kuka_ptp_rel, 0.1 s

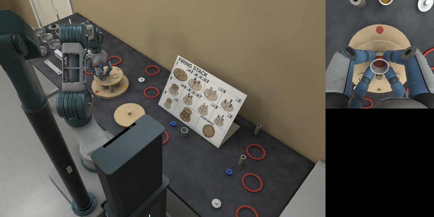R joints 11 36 38 90 0 52 -1, 526 -349 883, 0 0 -100, 70 -72 0, 29, tips 0 -24 157, 23 0 158, 0 24 157, -25 0 157. Torso joints 594. Base. Camera -548 265 1907, 47 -48 -74, -72 -70 0

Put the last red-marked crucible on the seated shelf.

GRIP(27.0)
SET_thumb({thumb_x 0.0, thumb_y -2.0, thumb_z 2.0})
SET_index({index_x 6.0, index_y 0.0, index_z 2.0})
SET_middle({middle_x 0.0, middle_y 5.0, middle_z 2.0})
SET_ring({ring_x -3.0, ring_y 0.0, ring_z 2.0})
